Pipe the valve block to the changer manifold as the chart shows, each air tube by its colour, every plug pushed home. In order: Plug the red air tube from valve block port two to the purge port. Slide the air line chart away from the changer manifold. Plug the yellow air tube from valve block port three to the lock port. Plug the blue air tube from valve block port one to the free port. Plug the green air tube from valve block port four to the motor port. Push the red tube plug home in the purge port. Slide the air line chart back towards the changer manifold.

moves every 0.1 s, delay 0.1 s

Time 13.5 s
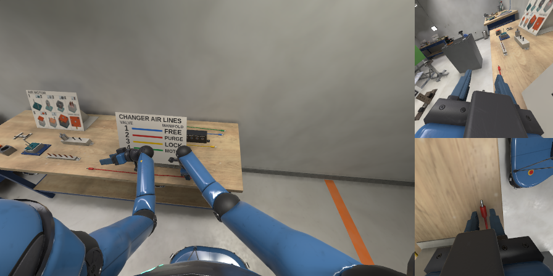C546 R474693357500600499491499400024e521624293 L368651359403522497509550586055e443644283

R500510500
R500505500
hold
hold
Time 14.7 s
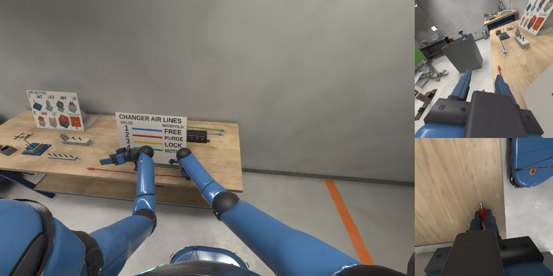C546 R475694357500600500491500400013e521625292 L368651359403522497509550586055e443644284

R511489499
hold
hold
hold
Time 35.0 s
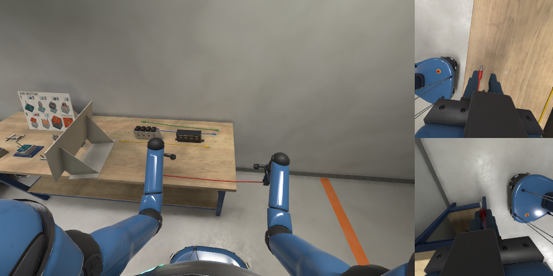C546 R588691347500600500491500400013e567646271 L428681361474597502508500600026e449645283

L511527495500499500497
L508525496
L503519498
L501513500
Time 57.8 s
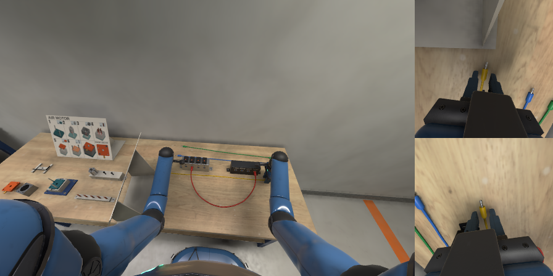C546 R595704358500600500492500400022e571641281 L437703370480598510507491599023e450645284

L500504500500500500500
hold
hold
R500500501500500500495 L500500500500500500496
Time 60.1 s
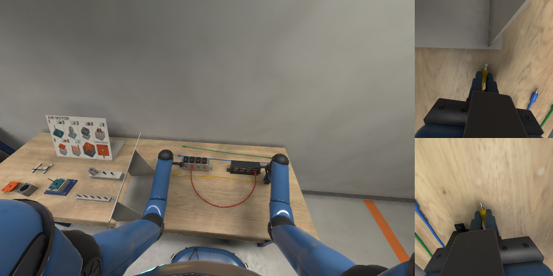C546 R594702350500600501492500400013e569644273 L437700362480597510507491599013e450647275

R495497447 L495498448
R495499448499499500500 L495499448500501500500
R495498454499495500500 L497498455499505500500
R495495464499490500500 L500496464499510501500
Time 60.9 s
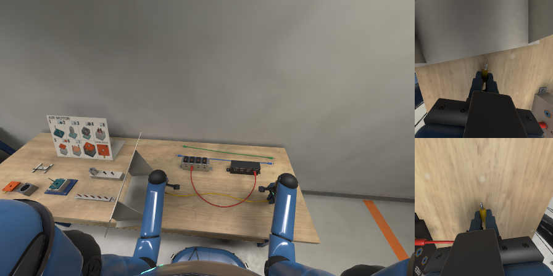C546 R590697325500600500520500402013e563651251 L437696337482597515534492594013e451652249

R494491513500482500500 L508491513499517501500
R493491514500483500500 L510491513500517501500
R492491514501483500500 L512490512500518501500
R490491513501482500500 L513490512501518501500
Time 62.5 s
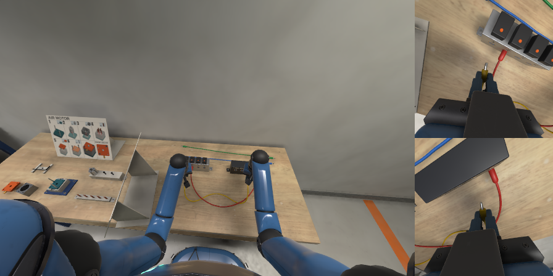C546 R559685351500600503596501471013e559646271 L474684357499597524599498513013e456649268

R468504516498484500500 L535504510497516501500
R471509515498486500500 L532509510498514501500
R481515512499491500500 L522515509499509500500
R491519508 L511519506
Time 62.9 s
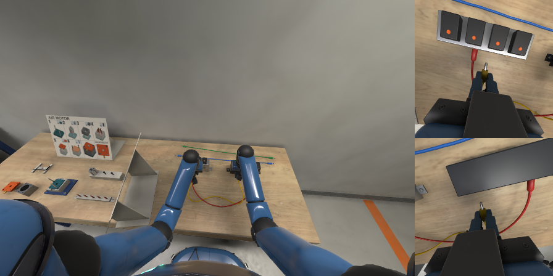C546 R547689357500600500600500491013e555643278 L487688361502598521600500493013e460647275

R496516504 L504517503500501500500
R499511502 L501511502
R500506501 L500505501
R500502501500499500500 L500502501
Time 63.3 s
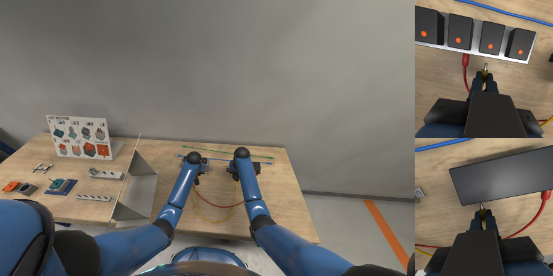C546 R546695358500600500600500491013e554643279 L488693363502598521600500492013e460647276

hold
R500500500500500500500 L500500500
hold
hold
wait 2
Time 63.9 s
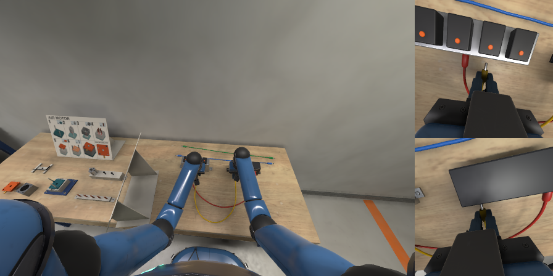C546 R546695359500600500600500492013e554643279 L488694363502598521600500492013e460647276

R503500502 L498500503
R505499504 L496500506
R503499505 L497499507
R501500504 L499500505
R500500504 L500500504
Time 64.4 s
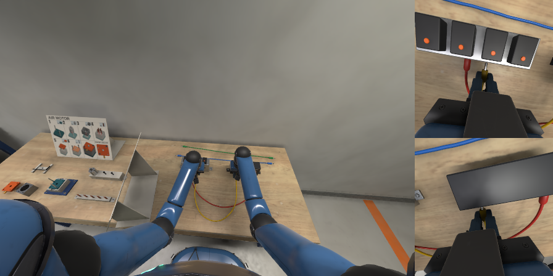C546 R547695360500600500600500492013e555642281 L487694365502598521600500492013e461646278

R500499504 L501499504
R500499504 L501499504
R501499504 L500499505
R501500503
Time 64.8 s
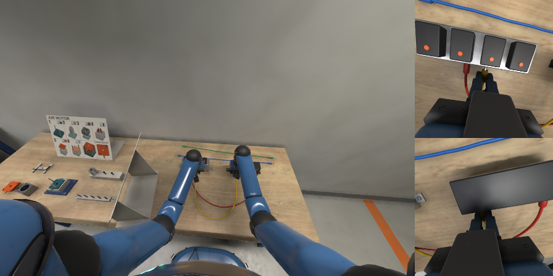C546 R547695362500600500600500492013e554641283 L487694367502598521600500492013e461646280

L500500502
R500500502
hold
L500500502
R501500507 L500500507
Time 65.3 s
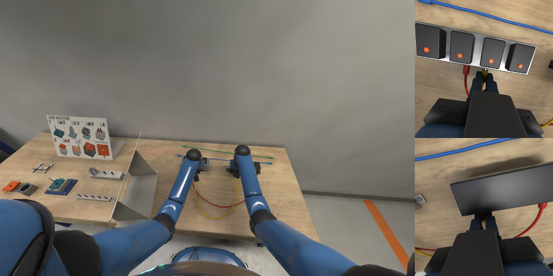C546 R547695363500600500600500492013e555641283 L487694368502598520600500492013e461646280

R501500511 L501499511
R501500513 L501499514
R501500513 L501500514
R501500514 L501500513
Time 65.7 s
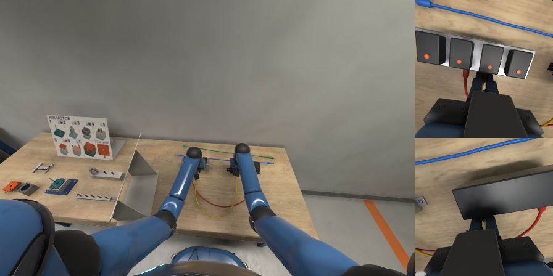C546 R547695366500600499600500492013e555639288 L488694371502598519600500492013e462644286

L501500512
R501500510
hold
hold
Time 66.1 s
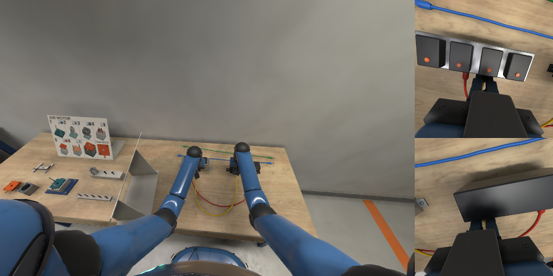C546 R548695367500600498600500492013e554638289 L488694372502598519600500492013e462644286

R500500506 L501500505
R500500501 L500500501
R500500499 L500500498
R499500498 L500499497
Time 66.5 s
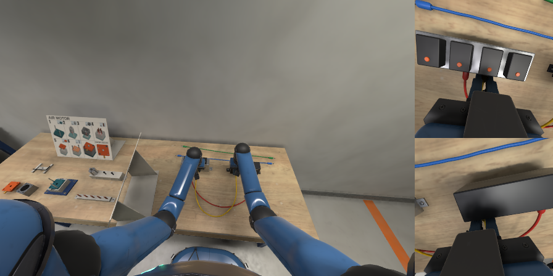C546 R547695365500600500600500492013e554639285 L487694369502598520600500492013e462645282

hold
hold
R500500499500500500514 L500499498500500500514
hold
hold
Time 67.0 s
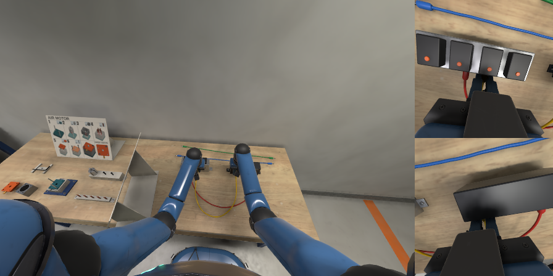C546 R547695365500600500600500492013e554640285 L487694369502598521600500492013e462645281

hold
hold
R500499499
R500498500 L500499500
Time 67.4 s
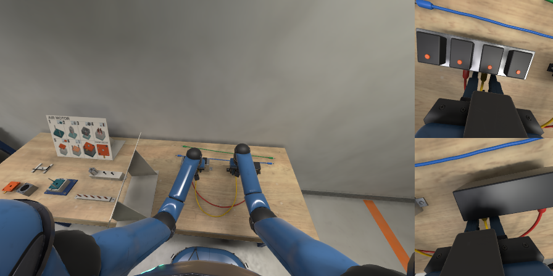C546 R547695365500600500600500492027e554640285 L487693369502598521600500492027e462645282

R500490500 L500491500
R500480499501500500500 L500480499
R499467494505500500500 L499467494
R499460489509500499500 L499459489
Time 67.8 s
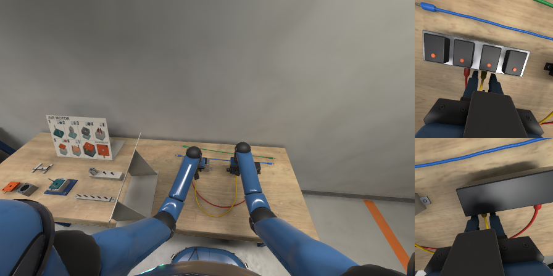C546 R547689364500600502600500492027e554641282 L487687368502598521600500492027e462645281

R499465489509500499500 L499465489
R499477492506500499500 L499477493
R500488496503500500500 L500488497
R500495500501500500500 L500495500
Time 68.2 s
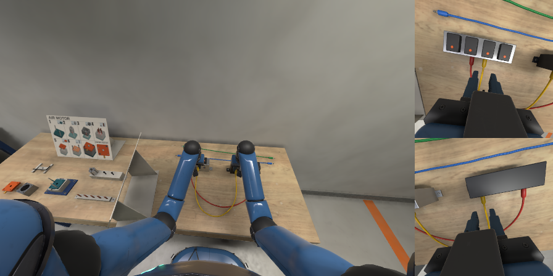C546 R547675361501599514600500492027e554644278 L487674365502598521600500492027e462645282

hold
hold
hold
hold
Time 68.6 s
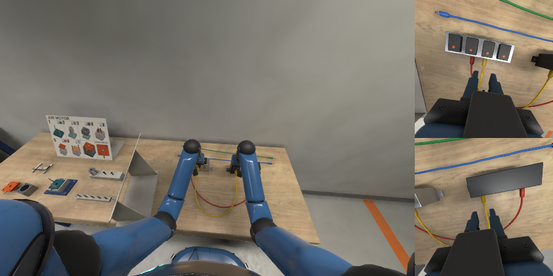C546 R547675360501599514600500492027e554644277 L487674365502598521600500492027e462645282

hold
R507498503500505500500 L497498504500496500500
R515496507501510499500 L492496509500490500500
R522495510501514499500 L488495514500486500500
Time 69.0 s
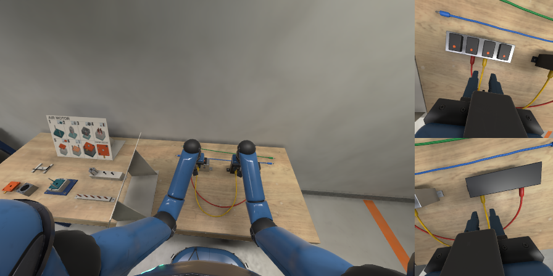C546 R549674361502599514599500487027e555643279 L486673366501598521600500496027e462644284

R526494511501517499500 L486494516501483501500
R527493512501518499500 L485493517501482501500
R527493512501518499500 L485493517500482500500
R528492511501518498500 L485494516500482500500
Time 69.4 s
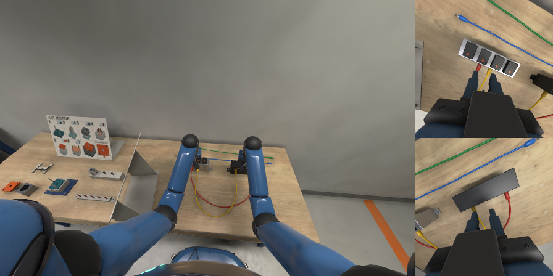C546 R560672366507599514593499462027e558641283 L480670373495598521598500522027e462641290

R528493511501519498500 L485494516501482501500
R527493512501519499500 L485493517501482501500
R527493512501518499500 L485493517501482501500
R527493511501518498500 L485493516501482500500
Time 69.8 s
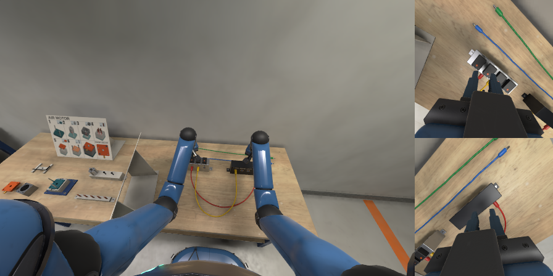C546 R572669372513598512578498438027e561637290 L473668381488597519588501548027e462637297

R527493511501519498500 L485493516501482500500
R528492511502518499500 L485493516500483501500
R527493511502518499500 L485493516500483501500
R527493511501519498500 L485493516501482501500
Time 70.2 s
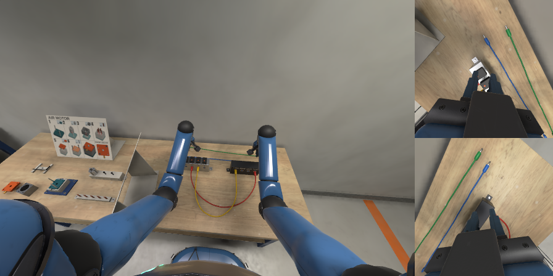C546 R585666377518598510558498418027e566632296 L466665388483597516572501570027e462632305

R527492511501518498500 L485494516501482500500
R527493511501518499500 L485494516501482500500
R527493511501518499500 L485493516501482501500
R527492511501518498500 L485493516501482501500
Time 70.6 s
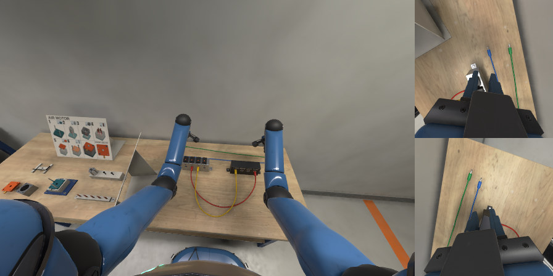C546 R596663382522597505532498405027e570625303 L460662395478597511549501587027e460625313

R527492511501518498500 L486493516501482500500
R527493511502518499500 L486493516501483500500
R526493510502518499500 L486493515500483501500
R522494508501515499500 L488494512500485501500
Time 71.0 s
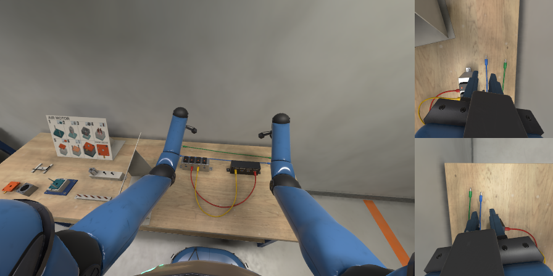C546 R608660387525597500505499400027e576615311 L453660402475597506524501597027e459615322

R517495507501512499500 L491495510501489500500
R509497504 L495497505501494500500
hold
R500499499500500500500
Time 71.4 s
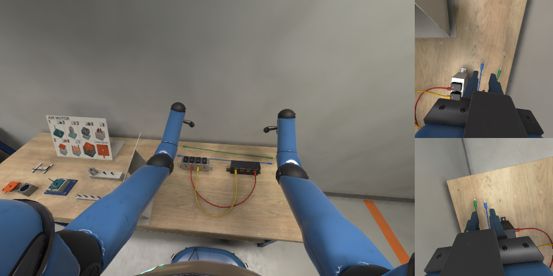C546 R614659389525597498490500400027e578610314 L450658405474597502510500599027e458611325

hold
hold
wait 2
L500500500
L500500501
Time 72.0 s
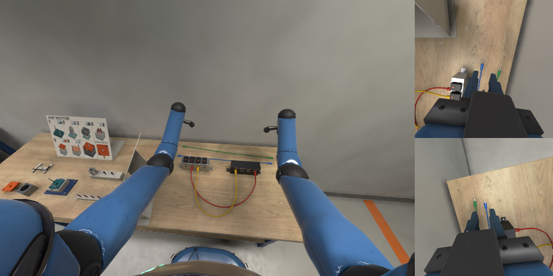C546 R614658389525597498490500400027e578610314 L450658405474597503510500599027e458611325

hold
hold
hold
R500501500 L500501499
R500506500e500507500 L500507499e500507500
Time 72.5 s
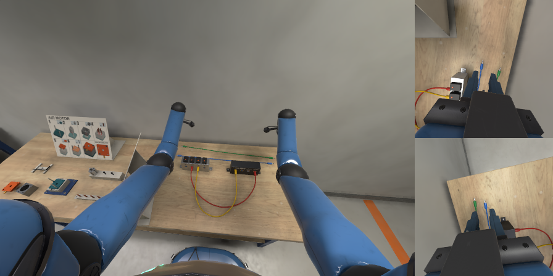C546 R614659389525597498490500400027e578610314 L450658406474597503510500599027e458611325

R500513499e500515500 L500514500e500515500
R500520499e499521500 L500520500e500520500
R500525500e499521500 L500524500e500521500
R500525500e499520500 L500525500e500521500
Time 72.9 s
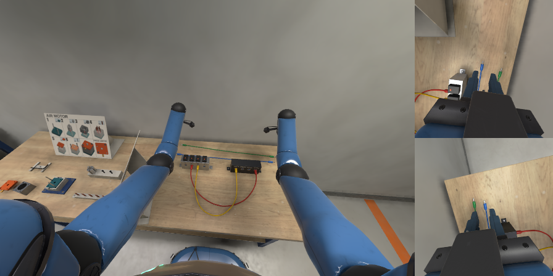C546 R614659389525597498490500400027e578612314 L450659406474597503510500599027e458612325

R500521500e500520500 L500521500e500520500
R500518500e500520500 L500518499e500520500
R500518500e500520500 L500518499e500520500
R500520500e500520500 L500520500e500520500
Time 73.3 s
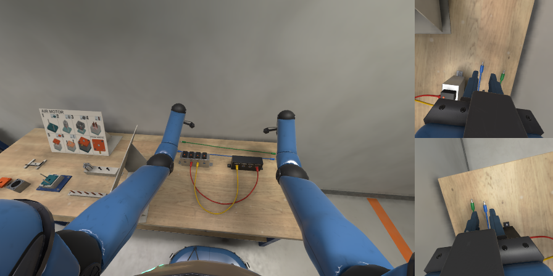C546 R614660389525597498490500400027e578612314 L450660406474597503510500599027e458612325

R500520500e500521500 L500520500e500520500
R500520500e500521500 L500520500e500521500
R500520500e500521500 L500520500e500521500
R500516499e500521500 L500517499e500521500
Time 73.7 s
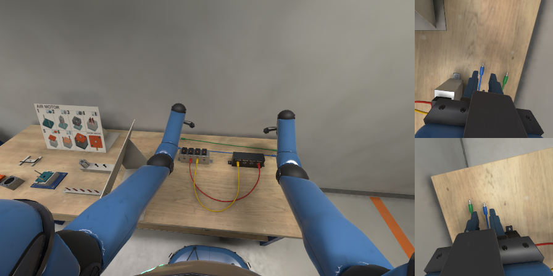C546 R614660389525597497490500400027e578612314 L450660406474597503510500599027e458612325

R500509499e500516500 L500510499e500516500
hold
R500500500
hold
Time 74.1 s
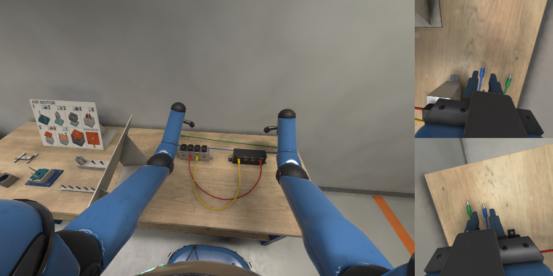C546 R614658389525597498490500400027e578610314 L450658406474597503510500599027e458611325

hold
hold
R497509500 L501509500
R494518500 L503517499500499500500
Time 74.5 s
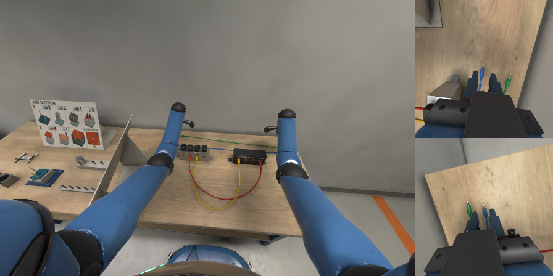C546 R614659389525597498490500400027e578610314 L450659406474597503510500599027e458611325

R491524501500501499500 L505524498
R491527502500501499497 L505527498500499500497
R494524501 L503524498
R497518500 L502518500
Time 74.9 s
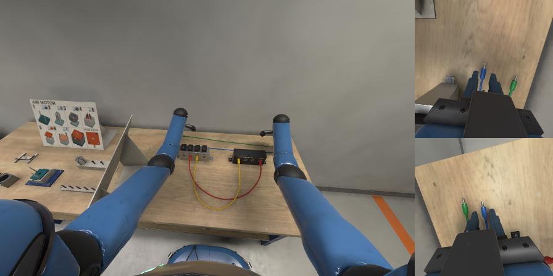C546 R611670390526596497489500401027e576611314 L452670405474597502509501600027e459612324

R499513500 L501513500
R500509500 L501509499
R500504500
L500501500
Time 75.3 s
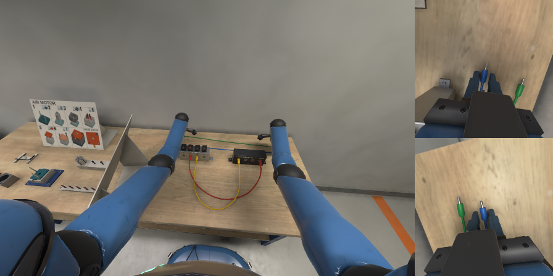C546 R610675390526596497489500401024e576611314 L452675405474597502509500600024e459611325

L500501500500500500497
R500501499500500500477 L500501500500500500476
hold
R500501500
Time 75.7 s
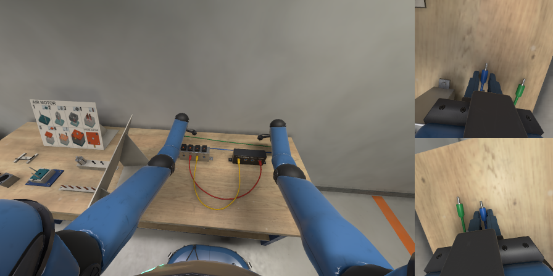C546 R610675390526596497489500401013e576611314 L452675405474597502509500600024e459611325

hold
hold
hold
hold
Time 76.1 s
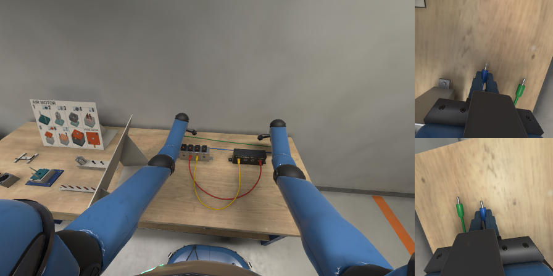C546 R610675390526596497489500401013e576611314 L452675405474597502509500600013e459611325

hold
R500488501503500500500 L500488500503500499500
R499474501507500500500 L500473500507500499500
R499459500510500499500 L500459500510500499500
R499450498512500499500 L500451499512499499500
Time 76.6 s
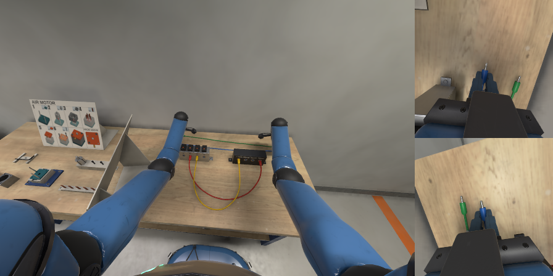C546 R610667390526596504490507401013e575618309 L452667405475596509509493599013e458618319

R499447499513500499500 L501447499513499499500
R500447500513500499500 L501447499513500500500
R499448499512499498500 L501448499512501500500
R497449498512497498500 L500450498512503500500
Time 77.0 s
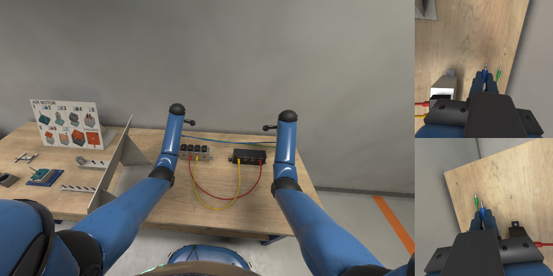C546 R610644390528593523490527404013e575622305 L453644405476593528509473596013e459622316

R493458494510492496500 L498458493510508502500
R491469489507488494500 L497468488508512505500
R489481487503485493500 L496481486505515506500
R488491487501484493500 L496491486503516506500
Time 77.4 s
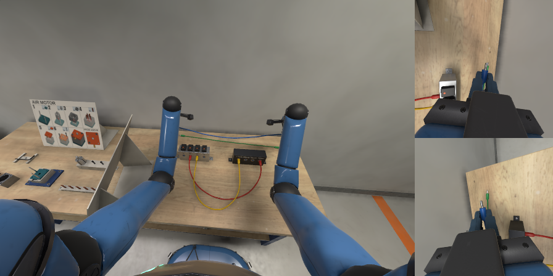C546 R607628386529587539506539408013e574626301 L452628401478587544523461589013e458626312

R488498487500484493500 L497498486501516507500
R487501487499484493500 L498501486500516507500
R486503487498483493500 L499503485500516507500
R485504487498483493500 L499504484500516507500
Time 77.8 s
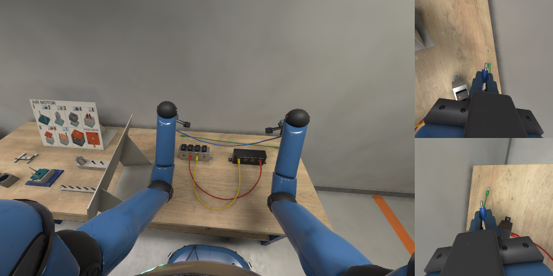C546 R601627380528584546533537413013e571632295 L451627395481584551548463579013e456632305

R484505487498484494500 L500505484499516507500
R482507487498484494500 L502507484499516507500
R481509487498484494500 L504509484499516507500
R480510487498484494500 L505510484499516506500
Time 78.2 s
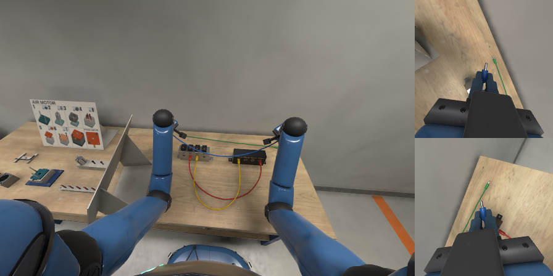C546 R593630375524583551557530423013e568638288 L452630388485583554570470565013e455638298

R479512487497483494500 L505511484498516506500
R478513487496483494500 L506513483498516506500
R477513487496484494500 L508514483497516506500
R476514487496484495500 L509514483497516506500
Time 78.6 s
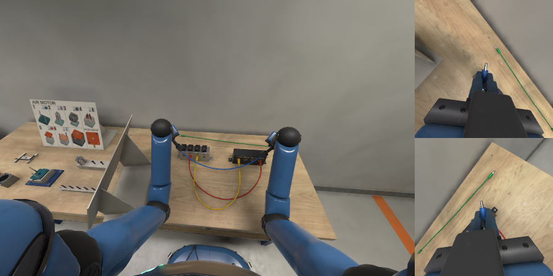C546 R584635369519583552577521439013e564642280 L454635380491583555586479546013e455642290

R475516487495484495500 L509515483496516506500
R475517487495484496500 L510517483495516505500
R474518487494484496500 L512518483495516504500
R473518487493483496500 L512518483494515504500
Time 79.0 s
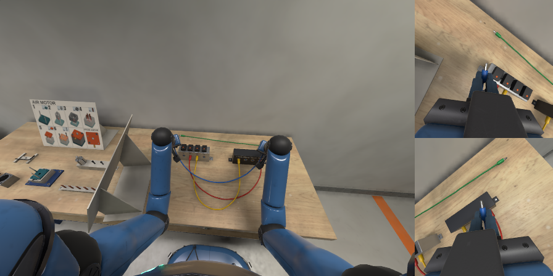C546 R573642363512585550591511459013e561645273 L459642373497586551596489524013e455645283

R473519487493484497500 L512519483493515505500
R474520488492485497500 L513520484493515505500
R475522490491485498500 L513523486492514504500
R478525493490487499500 L511525488491513503500
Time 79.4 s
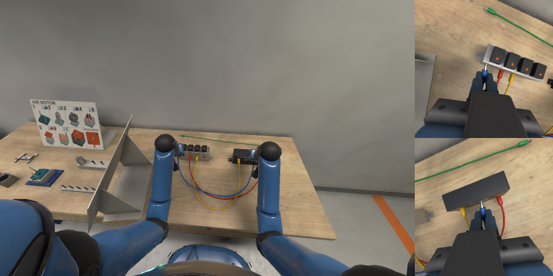C546 R561651358506590542598502481013e558647269 L464651366501590543600498502013e455647278

R485525497490492499500 L508525494490508502500
R492523501491497500500 L505523501490503501500
R497518503493499501500 L503517503493501501500
R499512503495500501500 L502511502495500500500
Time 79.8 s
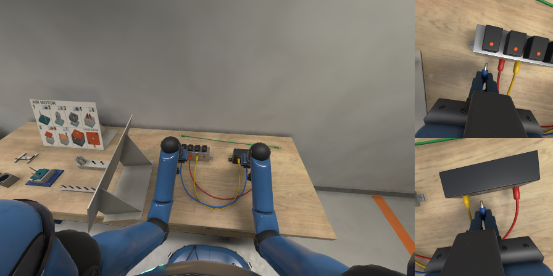C546 R556662357503596529600500492013e557646271 L468662364503596529600500492013e456646280

R500505502 L501505501
R500501500499500500500 L500502500499500500500
hold
R500500500 L500500500
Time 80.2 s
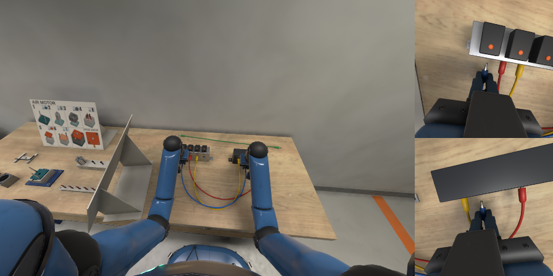C546 R556664358502597526600500492013e557646272 L468664365503597526600499492013e456646281

hold
hold
hold
R503498502 L498499502
R505498505 L496499505
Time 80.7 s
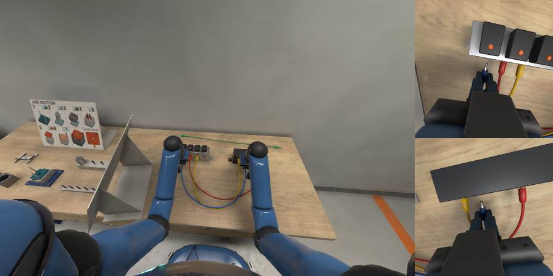C546 R556664358502597526600500492013e557646273 L468664365503597526600500492013e456646281

R504499505 L498499506
R501499505 L500499505
R500500504 L500499504
R500500503 L500499504
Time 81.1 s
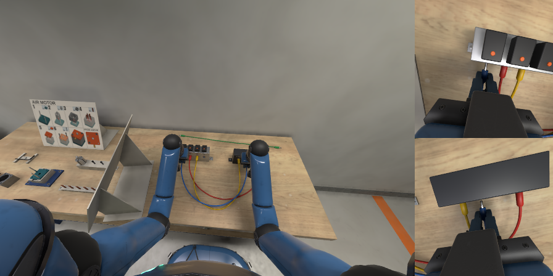C546 R557664360502597526600500492013e557645274 L467664367503597525600500492013e456645283

R501499504 L501500504
R501499505 L501500505
hold
hold
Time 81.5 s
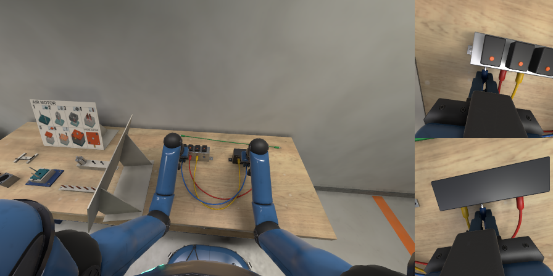C546 R557664362502597526600500492013e558644276 L467664369502597525600500492013e456644285

hold
R500500506 L500500507
R501500511 L501500511
R501500513 L501500513
